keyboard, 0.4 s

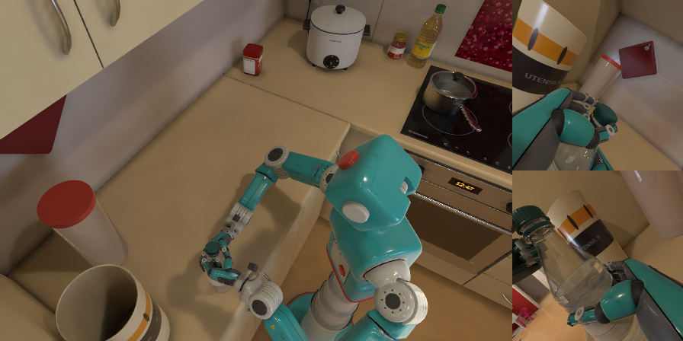R -100 819 326, 16 -5 -99, -99 2 -16, 58, tips 10 -5 82, 13 63 83, 2 63 84, -8 64 81, -19 69 67. L -97 722 321, -31 1 95, 95 1 31, 15, tips 12 -15 82, 11 -51 83, 4 -29 41, -6 -29 37, -15 -28 34. Camera 933, 0 79 61, 100 0 0

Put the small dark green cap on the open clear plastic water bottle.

R> a2 f1 w1 q14 x15 index 0 1 1 L> a2 r1 s1 e16 x14 thumb -2 2 1
